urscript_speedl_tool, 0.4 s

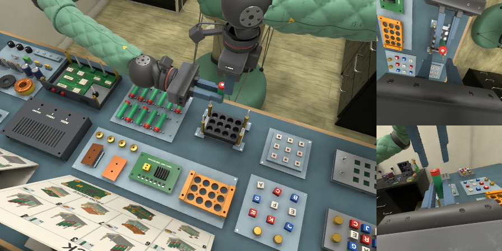R 70 541 417, 93 1 -37, -37 -1 -93, 17. L 93 485 405, 0 100 0, 37 0 93, 32. Base. Camera 698, -1 86 52, 100 1 0

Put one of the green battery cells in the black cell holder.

speedl(in_tool([0.000, 0.000, 0.000, 0.00, 0.00, 0.00]), a=5) # right
rq_move(255) # right
speedl(in_tool([0.013, 0.003, 0.003, 0.00, 0.00, 0.00]), a=5) # left
rq_move(182) # left
set_base([0.000, 0.000, 0.000])
